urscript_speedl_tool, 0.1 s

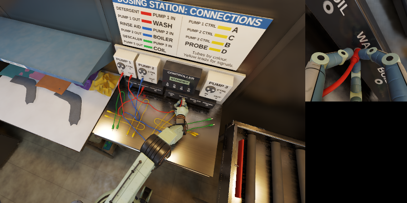R 201 943 521, 19 23 95, 91 -42 -8, 10, tips 0 -14 146, 11 7 145, -11 6 145. Base. Camera 1909, -2 88 48, 100 2 0

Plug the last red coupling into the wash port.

speedl(in_tool([0.000, 0.000, 0.000, 0.00, 0.00, 0.00]), a=5)
rq_move(255)
set_thumb([0.000, -0.012, 0.002])
set_index([0.013, 0.003, 0.002])
set_middle([-0.013, 0.003, 0.003])
set_base([0.000, 0.000, 0.00])
